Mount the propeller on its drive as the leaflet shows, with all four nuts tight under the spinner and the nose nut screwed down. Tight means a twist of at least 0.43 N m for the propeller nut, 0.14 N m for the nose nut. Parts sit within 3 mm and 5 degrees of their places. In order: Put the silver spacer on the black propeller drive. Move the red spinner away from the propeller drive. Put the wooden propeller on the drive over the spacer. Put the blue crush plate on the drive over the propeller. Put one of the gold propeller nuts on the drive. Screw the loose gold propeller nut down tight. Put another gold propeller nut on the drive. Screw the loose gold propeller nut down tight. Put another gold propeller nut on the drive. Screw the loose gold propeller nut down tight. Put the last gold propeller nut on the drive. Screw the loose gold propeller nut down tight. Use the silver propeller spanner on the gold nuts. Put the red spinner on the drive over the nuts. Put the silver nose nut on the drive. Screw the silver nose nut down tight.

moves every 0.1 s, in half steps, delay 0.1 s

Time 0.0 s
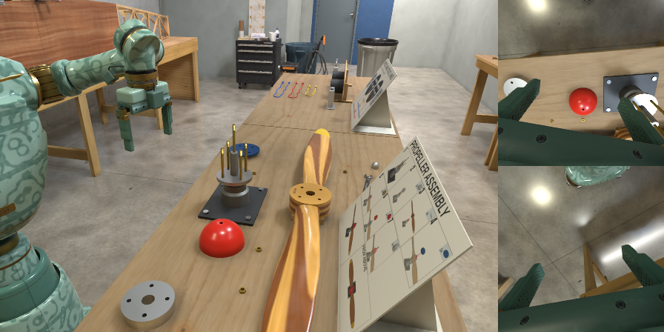C526 R354605382500600500554500584110e302561334 L442580442500600500553500585110e425541511

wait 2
L499500497498500499500
L501500494498502496500
L503502490495504493500e500498500
R497498501 L505502487493506492500e499498506
L507502483491508488500e499496506
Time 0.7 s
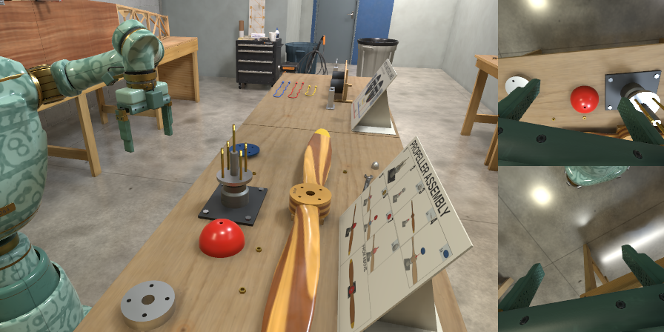C526 R354605382500600500554500584110e302561334 L443580441502600498555500584110e425541511

R499498502 L511502476488510484500e499496506
L512500470486514480500e499496506
L513498464483516477500e500498504
L514496459481520473500e500498509
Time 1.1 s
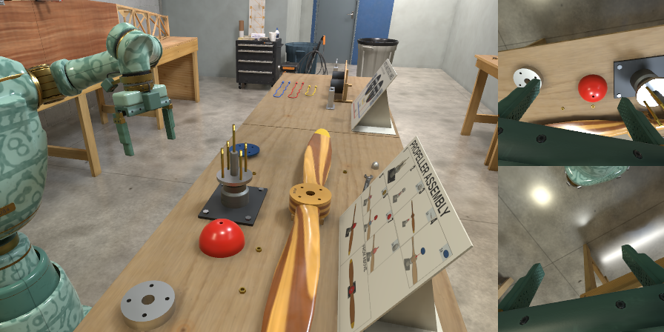C526 R354605382500600500554500584110e302561334 L445581436512599490561501580110e425540511

L515490453478526469500e500498509
L516484447474532465500e499498513
L516478443474536460500e499498513
L516472440474540456500e499498513
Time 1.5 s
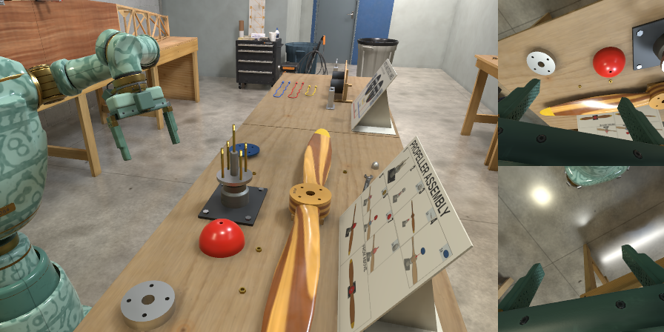C526 R354605382500600500554500584110e302561334 L449579425531590469576496565110e425540514

L513466441473544450500e499498518
L508462445473548446500e498496524
L501458450475552442500e498498529
L489458455478554442500e498500529
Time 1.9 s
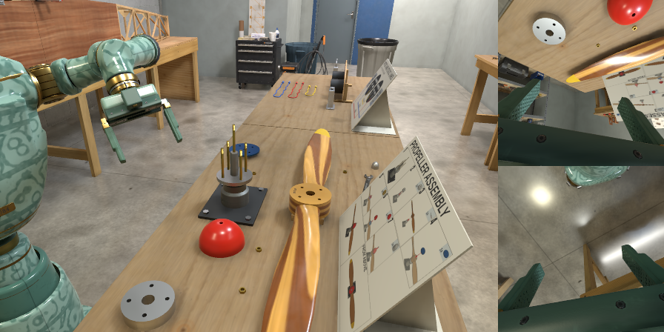C526 R354605382500600500554500584110e302561334 L451573414544571446587479544110e425539516

L472456456480558438500e498504531
L453452462480564434500e497504533
L436448471481568427500e497504530
L427438479481570423500e495500534
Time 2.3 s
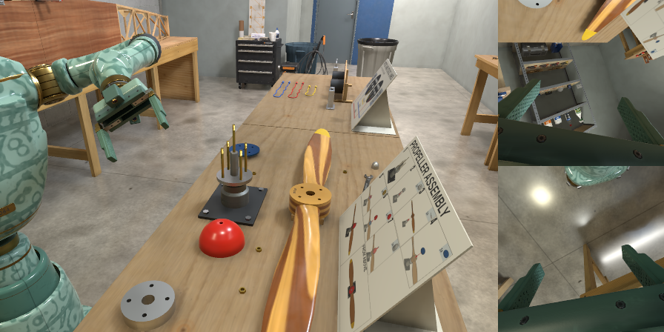C526 R354605382500600500554500584110e302561334 L444563404538538416579440509110e424539524

L421426490480568417500e495502534
L417420501479566410500e494502531
L411426516480564406500
L404442528483564403500
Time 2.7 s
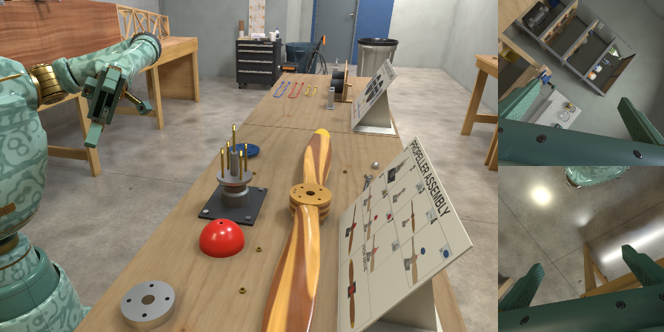C526 R354605382500600500554500584110e302561334 L430550402513513402538408492110e423539528

L400464542489566402500
L403490553494566400500e488490530
L414514566498566402500
L434538576505562406500
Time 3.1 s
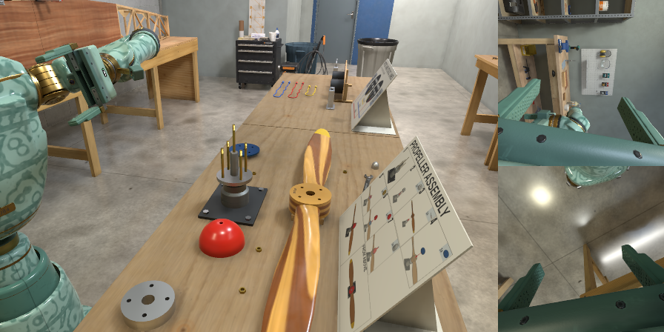C526 R354605382500600500554500584110e302561334 L410542410474510404467406500110e420537535

L456554583510560409500e488494525
L475566589516556415500e488496525
L496570592522552421500e490498522
L517568597526548425500
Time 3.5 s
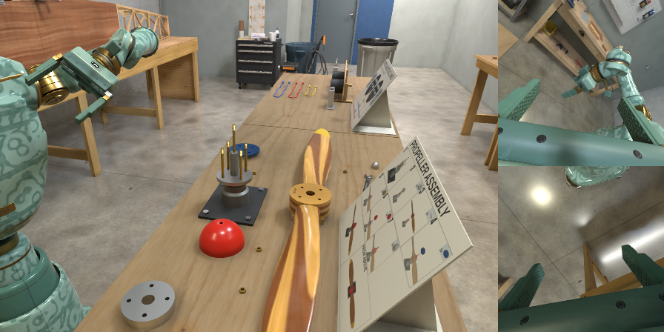C526 R354605382500600500554500584110e302561334 L400555429452545425417449523110e417536542

L532564598529544432500
L543556598532536440500e487492518
L550546595533532445500e490498517
L554534592534526452500e491498516
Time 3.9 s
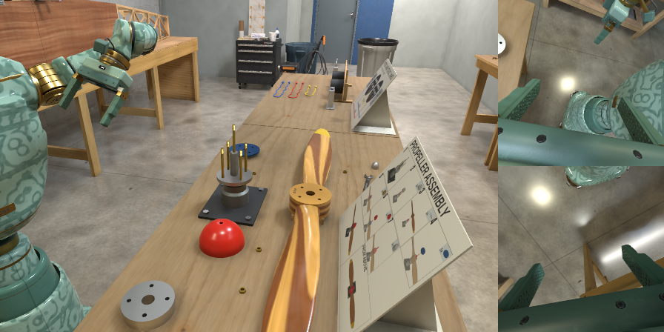C526 R354605382500600500554500584110e302561334 L406566446460575447410481540110e415535546

L553524590534520460500e490496513
L550512586534514464500e491496511
L545506578533510470500e491496511
L540500571530508476500e492496509
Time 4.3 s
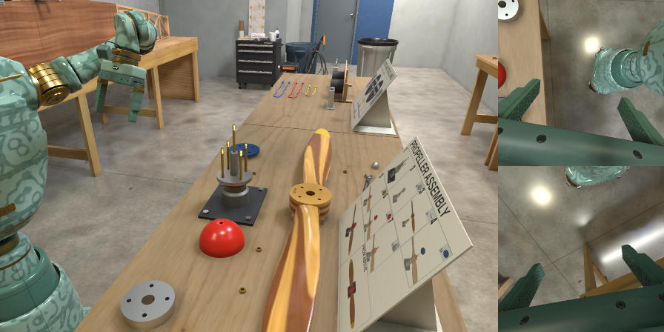C526 R354605382500600500554500584110e302561334 L417572465479593471414497551110e413535550

L533498564525506480500e491496511
L528494557523502483500e493496508
L523492549520500486500e494496506
L517494539516500488500e497502505
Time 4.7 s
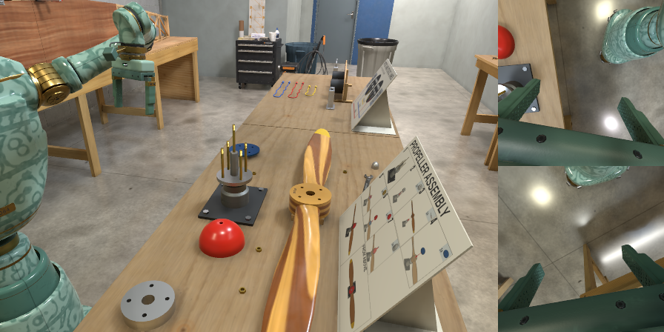C526 R354605382500600500554500584110e302561334 L424572478493599489416500554110e411535553

L515494531514500492500
L511494525510498494500
L506494517506498497500
L503496511
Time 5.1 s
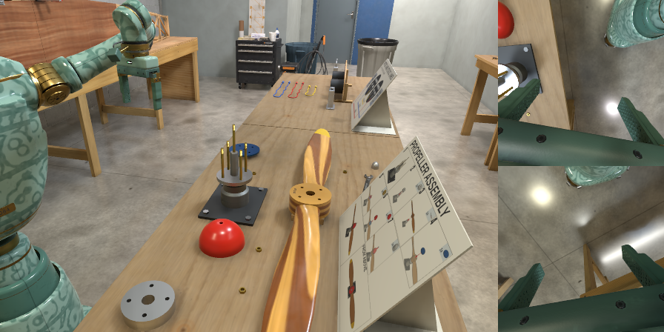C526 R354605382500600500554500584110e302561334 L428571485499600498416500554110e410535554

L500498504503500499500
hold
hold
hold
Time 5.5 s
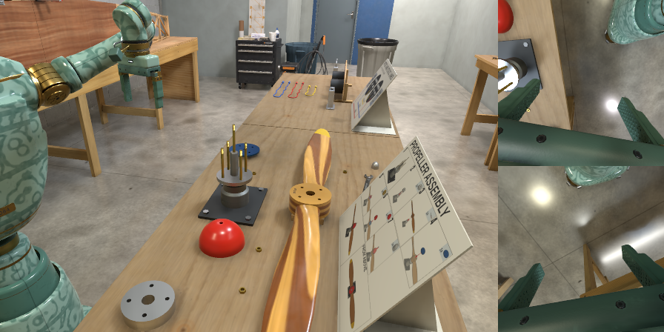C526 R354605382500600500554500584110e302561334 L428570487500600500416500554110e410534554

hold
L499498502
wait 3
R500496500 L497496501
R497484501e494472503 L497484501e504498500
R497468501e488448505 L497468501498500499500e503486499
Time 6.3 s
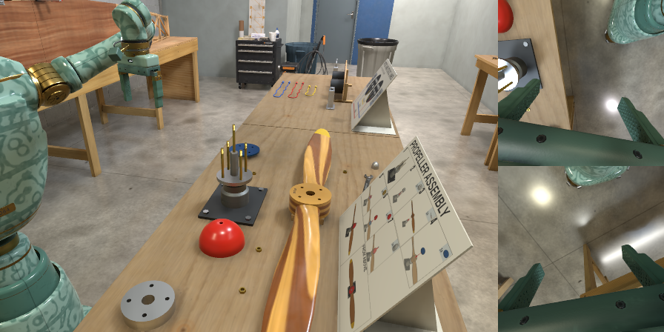C526 R354604382500600500554500584110e302561334 L428570487500600500416500554110e410534554

R497454501e487434507 L496454502e498470499
R497448501e491436508 L496448502e498462496
R500446500e491436508 L498448499e498456496
R500452500e491440508 L500452500e497454498
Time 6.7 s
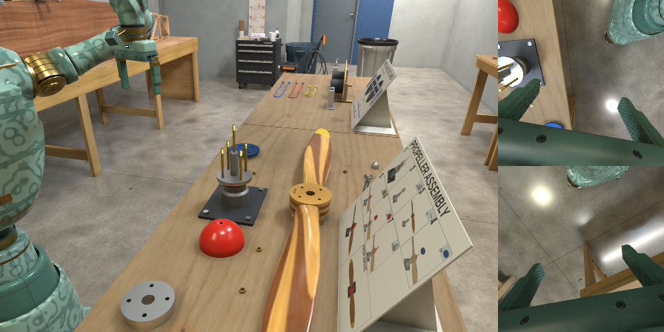C526 R354594382500600500554500584110e300549335 L428560487500600499415501553110e410529554

R499456502e491444508 L499456502e497456498
R499454502e491442508 L500452500e495454497
R500458500e493448508 L500456500e497458498
R501458498e493448508 L500458500e497458498
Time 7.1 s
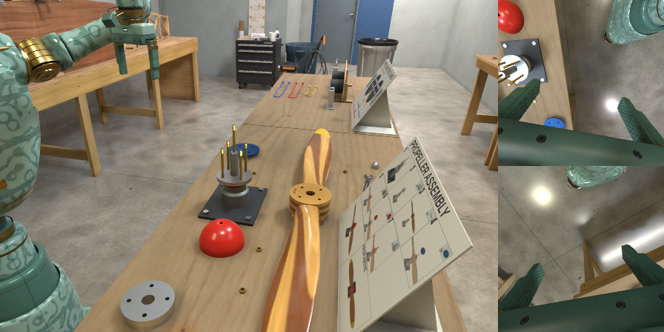C526 R354585382500600500554500584110e298537337 L428550487500600499415500553110e409520553

R500464500e494450506 L500466500e498460499
R500476500e494458506 L501476498e498470499
Le501488498
hold
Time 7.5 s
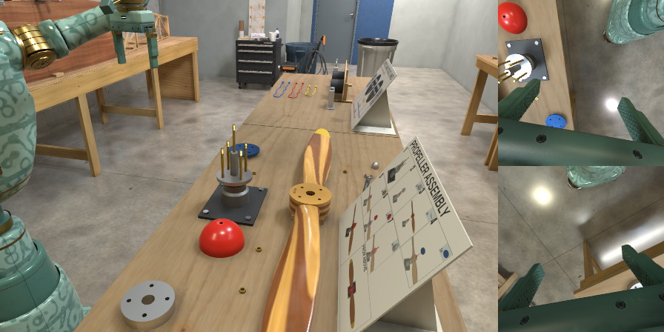C526 R354579382500600500554500584110e297527338 L428544487500600499416500554110e409512553

L500500500
hold
hold
B501500501
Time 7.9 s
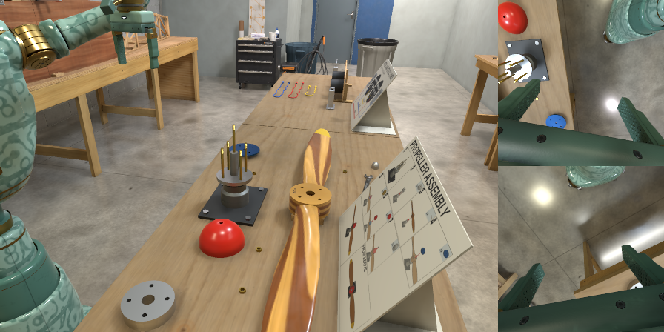C526 R354579382500600500554500584110e297526338 L428545487500600499416500553110e409512553

B503502504
B507506509
B512510515
B516512520
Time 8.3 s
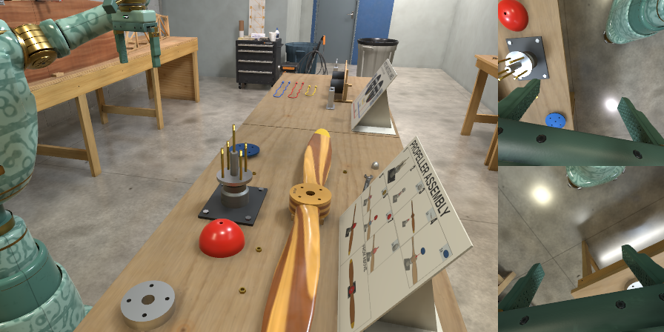C526 R358579383500600500552500585110e300526339 L430544489500600499415501552110e409512555

B520515524
B523518528
B525520532
B527522535
